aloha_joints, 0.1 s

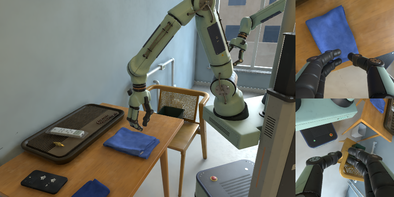R joints -37 6 -19 124 -2 64 -73, 380 -45 993, -12 49 -86, 45 80 39, 16, tips 0 -19 176, 15 19 178, -15 19 178. L joints 48 -2 -39 120 -17 48 20, 75 649 858, 0 0 -100, 45 -89 0, 17, tips 0 20 176, 15 -19 177, -15 -20 178. Torso joints 400. Camera -782 873 1384, 87 -26 -41, -30 -95 -4
[0.832, -0.040, -0.676, 2.103, -0.293, 0.842, 0.357, 0.11, 0.000, 0.020, 0.176, 0.015, -0.019, 0.177, -0.015, -0.020, 0.178, -0.638, 0.104, -0.335, 2.173, -0.027, 1.124, -1.282, 0.10, 0.000, -0.019, 0.176, 0.015, 0.019, 0.178, -0.015, 0.019, 0.178, 0.400]

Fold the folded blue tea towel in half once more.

[0.815, -0.041, -0.684, 2.130, -0.293, 0.810, 0.110, 0.13, 0.000, 0.022, 0.176, 0.015, -0.021, 0.178, -0.015, -0.020, 0.178, -0.638, 0.105, -0.335, 2.173, -0.026, 1.123, -1.282, 0.10, 0.000, -0.019, 0.176, 0.015, 0.018, 0.178, -0.015, 0.019, 0.178, 0.400]
